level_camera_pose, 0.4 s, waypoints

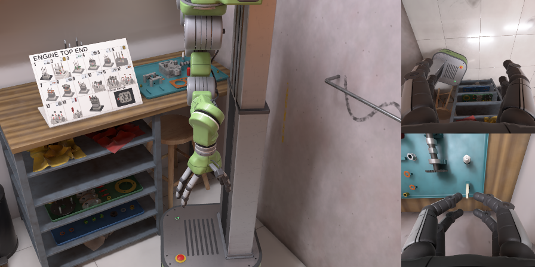R -1 876 2277, 0 100 0, -53 0 85, 19, tips 18 -18 147, 18 18 147, -18 18 147, -18 -18 147. L 30 857 1012, 0 100 0, -89 0 -46, 126, tips 18 74 147, 18 -74 147, -18 -74 147, -18 74 147. Base. Camera 1782, 1 54 84, 100 -2 0
R500719819500600500447500585019t500500500i500500500m500500500r500500500 L507714503500600500411500454126t500500500i500500500m500500500r500500500 B500500500

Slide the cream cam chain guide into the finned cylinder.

R500722819500600500447500585020i500501500m500501500
